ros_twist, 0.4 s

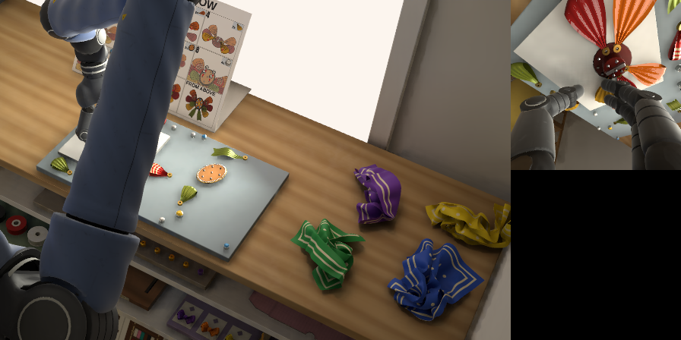R 637 73 58, -14 -31 -94, 81 -58 7, 31, tips 0 -32 176, 15 18 175, -15 26 178. Camera -436 -730 1416, 63 27 -73, 47 -88 8

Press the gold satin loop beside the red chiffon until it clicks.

twist: {linear: {x: 0.004, y: -0.002, z: 0.001}, angular: {x: 0.00, y: 0.00, z: 0.00}}
gripper: {position: 0.033}
thumb: {thumb_x: 0.000, thumb_y: 0.000, thumb_z: 0.000}
index: {index_x: 0.000, index_y: 0.000, index_z: 0.000}
middle: {middle_x: 0.000, middle_y: 0.000, middle_z: 0.000}
